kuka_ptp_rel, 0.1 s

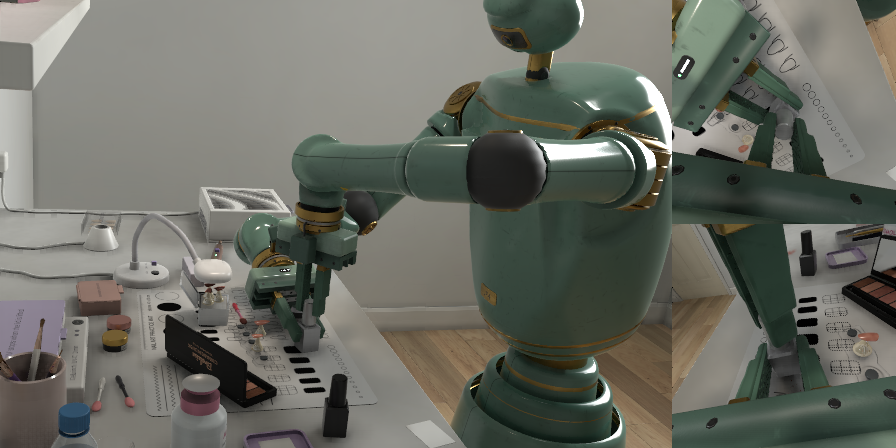R joints 61 2 -49 64 -107 78 -95, 536 140 769, -20 90 -38, 98 22 0, 27. L joints 113 33 -105 101 -115 93 -100, 535 142 812, 0 0 -100, -67 75 1, 18. Torso joints 180. Camera 824 1129 1243, -29 -91 -28, -96 27 10

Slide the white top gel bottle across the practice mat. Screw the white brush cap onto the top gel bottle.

R: GRIP(0.3)
L: PTP_REL {A1 0.84, A2 -0.36, A3 -1.15, A4 -0.15, A5 1.10, A6 -0.98, A7 -11.20}
L: GRIP(0.2)
